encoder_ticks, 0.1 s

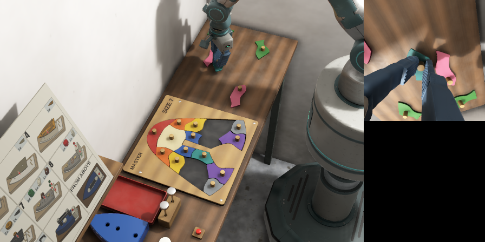R joints 3 37 115 -5 26 131, 531 -38 42, 4 -4 -100, 76 -65 6, 13. Torso joints 173. Camera 76 1197 1336, 28 -56 -78, -92 -39 -5
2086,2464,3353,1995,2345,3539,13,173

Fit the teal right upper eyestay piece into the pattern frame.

2078,2450,3353,1992,2361,3532,10,173
